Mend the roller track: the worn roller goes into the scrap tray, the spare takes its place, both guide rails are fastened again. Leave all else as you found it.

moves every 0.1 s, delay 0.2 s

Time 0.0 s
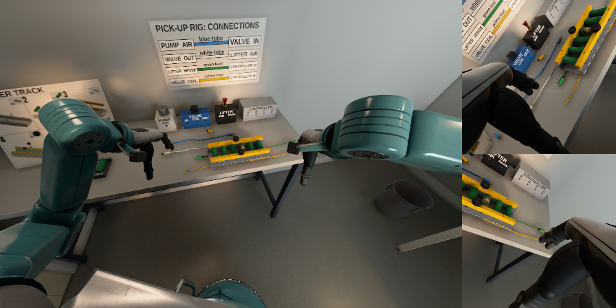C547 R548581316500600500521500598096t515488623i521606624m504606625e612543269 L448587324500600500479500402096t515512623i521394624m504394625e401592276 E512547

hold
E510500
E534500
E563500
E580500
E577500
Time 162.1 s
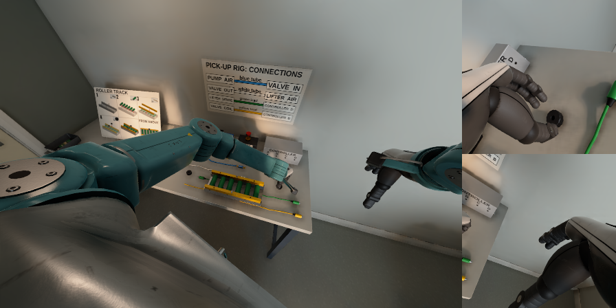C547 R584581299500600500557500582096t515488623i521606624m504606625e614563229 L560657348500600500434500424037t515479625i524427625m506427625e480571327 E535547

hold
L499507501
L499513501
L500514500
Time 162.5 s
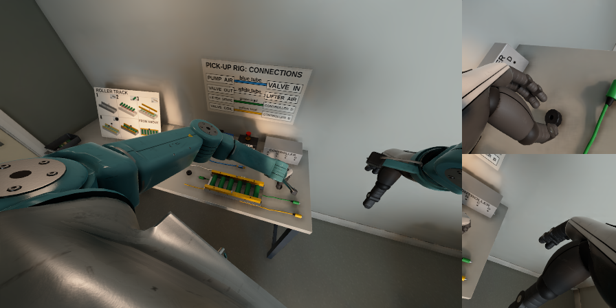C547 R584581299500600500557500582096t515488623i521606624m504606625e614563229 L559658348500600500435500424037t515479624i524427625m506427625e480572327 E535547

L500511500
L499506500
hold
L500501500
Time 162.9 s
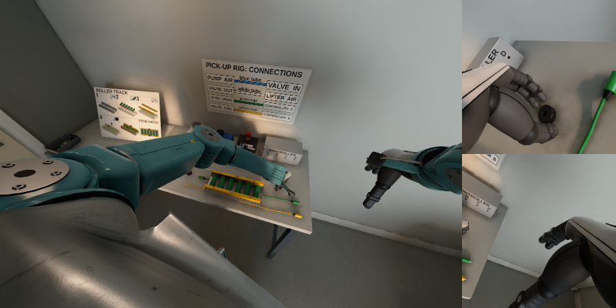C547 R584581299500600500557500582096t515488623i521606624m504606625e614563229 L559662348500600500434500424037t515479624i524427625m506427625e481575325 E535547

hold
L500500500
Lt500497500i500502500m500502500
Lt500495500i500504500m500505500
Lt500495500i500504500
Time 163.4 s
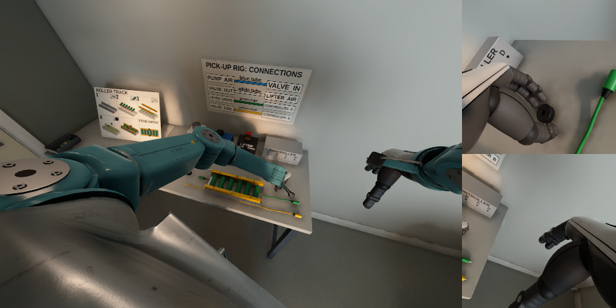C547 R584581299500600500557500582096t515488623i521606624m504606625e614563229 L559663348500600500434500424036t515479624i524428625m506427625e481575325 E535547

Lt500496500i500504500m500505500
Lt500496500i500504500m500505500
Lt500496500i500504500m500505500
L500501500t500496500i500505500m500505500
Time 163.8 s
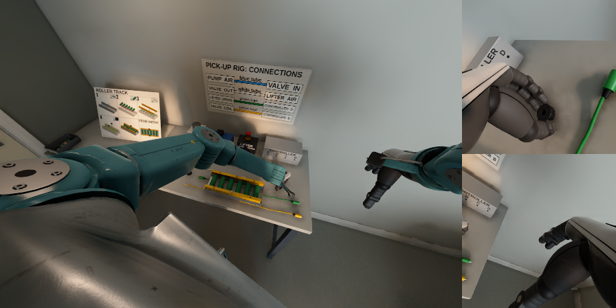C547 R584581299500600500557500582096t515488623i521606624m504606625e614563229 L559663348500600500434500424025t515473624i524433625m506434625e481575325 E535547

Lt500501500i500505500m500499500
Lt500493498i500502499m500502499
Lt501486496i499504498m500506497
hold
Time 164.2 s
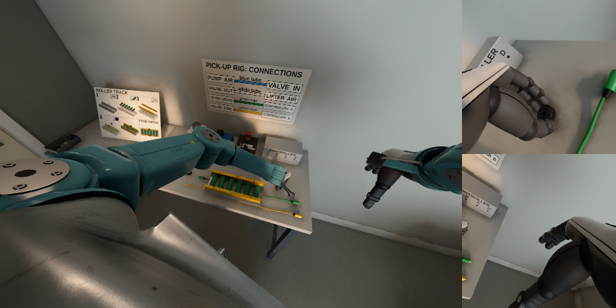C547 R584581299500600500557500582096t515488623i521606624m504606625e614563229 L559663348500600500435500424022t515472624i524436625m506436625e481575324 E535547

Li499505499
hold
hold
L500490500e499491506
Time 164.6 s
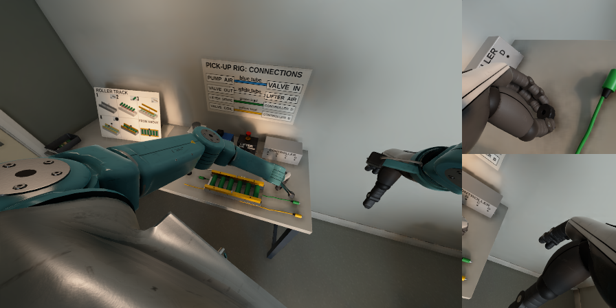C547 R584581299500600500557500582096t515488623i521606624m504606625e614563229 L559663348500600500434500424020t515471624i524435625m507436625e481575324 E535547

L500480500e496485511
L500469501500499500500t501487497i499506498m499507498e493481513
L498463501500495500500e491479514
L487459502500480500500t501486496i499507498e489480513
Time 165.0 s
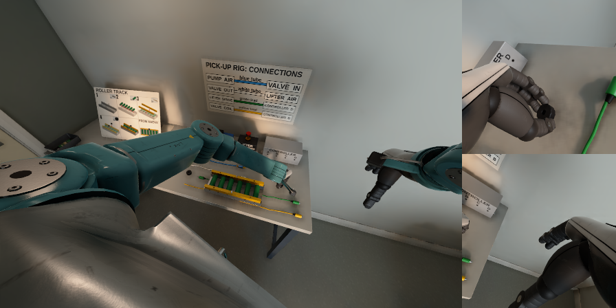C547 R584581299500600500557500582096t515488623i521606624m504606625e614563229 L559655348500600500435500424020t515471624i524435625m506436625e479570328 E535547

L473462503499465500500t501484495m500508497e488485511
L462475505499457500500t502483495i499508498e489494506
L456490506500454501500e491503502
L454499506500453501500t501483495e494508499
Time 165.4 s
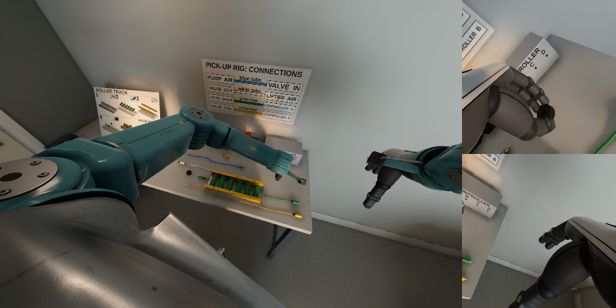C547 R584580299500600500557500582096t515488623i521606624m504606625e614563229 L549640349501600500473500404020t516470624i524436625m506436625e474563333 E535547

L455500506500453501500e495510498
L454501506500452501500e494510498
L454502506500453501500e492510498
L455502506499457501500e489509499
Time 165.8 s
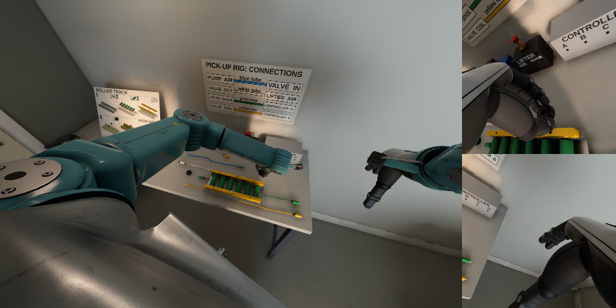C547 R584580299500600500557500582096t515488623i521606624m504606625e614563229 L527639352501600500549500413019t516470624i524436625m506436625e471567333 E535547

L457503506499461501500e486508499
L464506505500469501500e487508499
L472510503500477501500e489508499
L483513502500486501500e495507498
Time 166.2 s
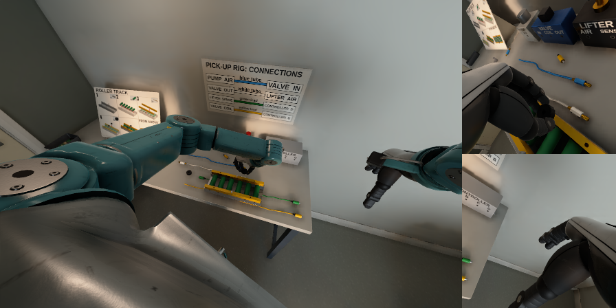C547 R584581299500600500557500582096t515488623i521606624m504606625e614563229 L512640354501600500584500445019t516470624i524436625m506436625e465571332 E535547

L492513502500493501500
L498508500500497500500
hold
hold
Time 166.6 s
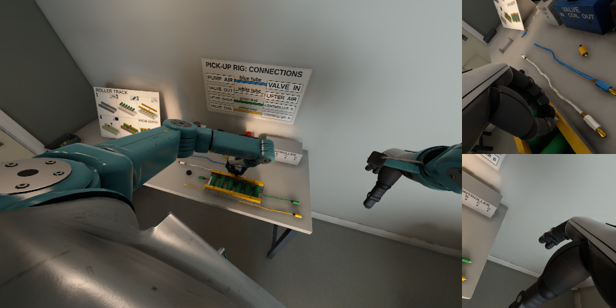C547 R584580299500600500557500582096t515488623i521606624m504606625e614563229 L507645355500600500591500458019t516470624i524436625m506436625e464573331 E535547

hold
L501501500
L502502500
L502504500
L501505500
L500505499
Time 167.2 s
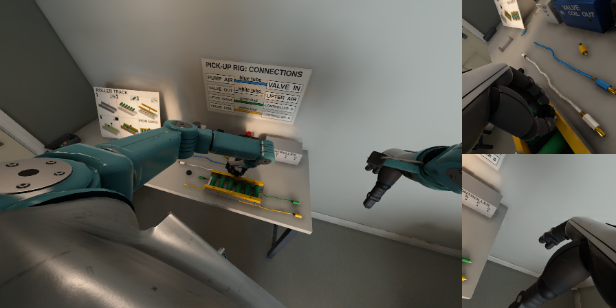C547 R584580299500600500557500582096t515488623i521606624m504606625e614563229 L508646355500600500591500458019t516470624i524436625m506436625e465573331 E535547

L500504500
L500505500
L500505500
L500504500
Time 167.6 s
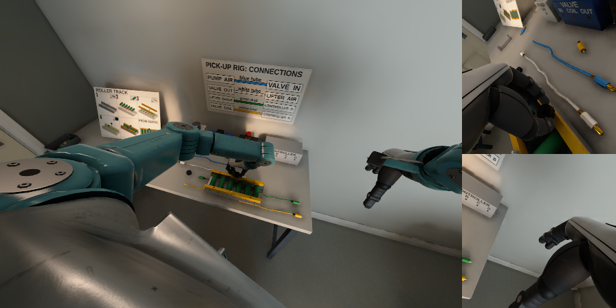C547 R584580299500600500557500582096t515488623i521606624m504606625e614563229 L508648355500600500591500458019t516470624i524436625m506436625e465574330 E535547

hold
hold
L500501500500523500500
L500501500500545500500
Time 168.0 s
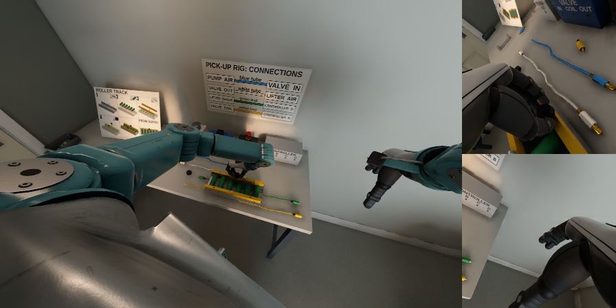C547 R584580299500600500557500582096t515488623i521606624m504606625e614563229 L508649355500600500591500458019t516470624i524436625m506436625e465575330 E535547

L500501500500554500500e466484511
L500501501500555500500
L500501501499555500500
L500501501499555500500e461480505
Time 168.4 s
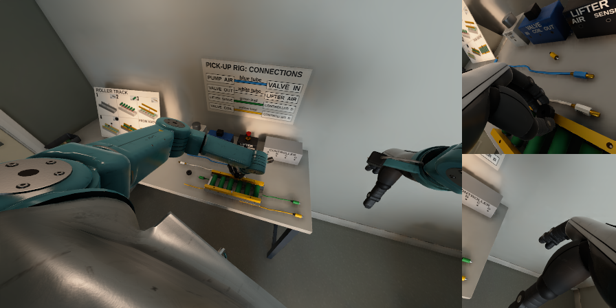C547 R584580299500600500557500582096t515488623i521606624m504606625e615563229 L508649355500600501549501413019t515470624i524436625m506436625e452569334 E535547

L500501500500555499500
L500501500500555499500e466479501
L501501500500555500500
L501502500499555500500
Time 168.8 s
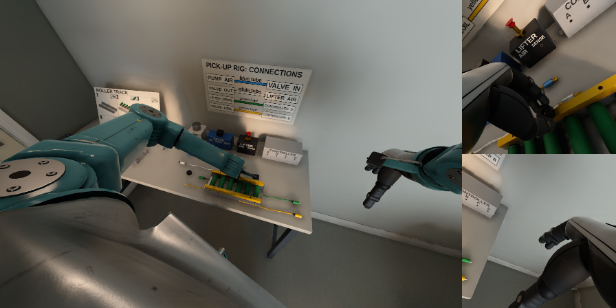C547 R584581299500600500557500582096t515488623i521606624m504606625e615563229 L508649355500600500471500404019t515470624i524436625m506436625e436561336 E535547

L501502500499556500500e502471507
L501502499499553499500
L501501500500542499500
L502501501500530499500
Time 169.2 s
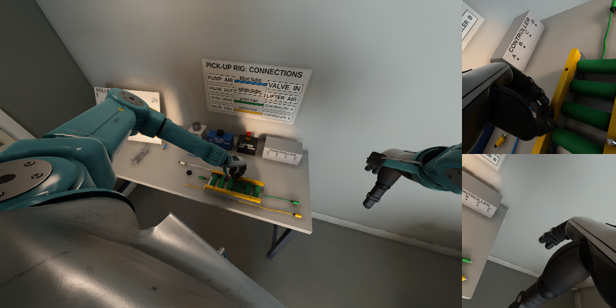C547 R585580299500600500557500582096t515488623i521606624m504606625e615563229 L508649355500600500410500456019t515470624i524436625m506436625e436549338 E535547

L502501501500525500500e524493504
L502501500500526501500e517501502
L502501500500535501500e516510501
L502501500500546500500e517520499
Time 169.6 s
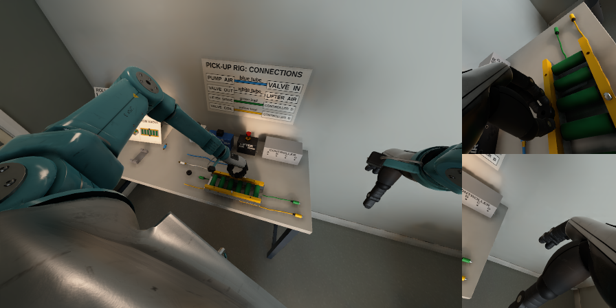C547 R584580299500600500557500582096t515488623i521606624m504606625e615563229 L508649355501600501400501506019t516471624i524437625m506437625e445544340 E535547

L502501500500553500500e523530497
L502501500500551501500e529533495
L501501500500532501500
hold
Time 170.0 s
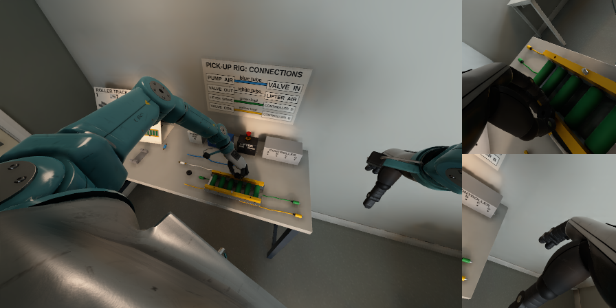C547 R584580299500600500557500582096t515488623i521606624m504606625e615563229 L508649355501600500429500570019t516471624i524437625m506438625e454555339 E535547

hold
hold
Lt499486496i499506498m500505498
L501501500500499500500t500495499i499502499m500502499e496504499
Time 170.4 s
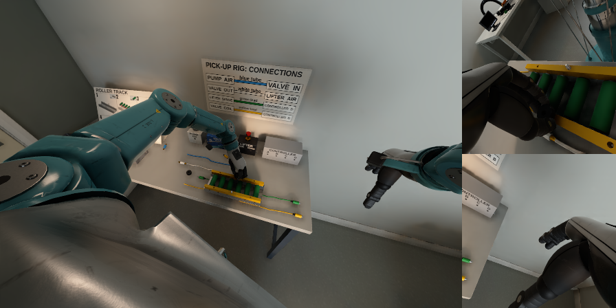C547 R584580299500600500557500582096t515488623i521606624m504606625e615563229 L508649355500600500436500577019t516471624i524437625m506438625e456556338 E535547

L501500500500498500500t500501500i500499500m500499500e495506500
L500499500500494500500t500501500i500499500m500499500e490500500
L501498500500475500500t500502500i500498500m500498500
L501497501500453500500t500502500i500497500m500498500
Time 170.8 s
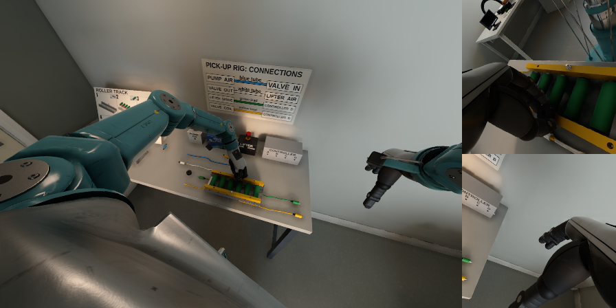C547 R584580299500600500557500582096t515488623i521606624m504606625e614563229 L508649355500600500434500575022t516473625i524435625m506436625e454557338 E535547

L500498500500443500500t500505500i500495500m500494500
L500498499500442499500
L501499499500451498500t499502499i500497500m500496500
L501499500500460498500
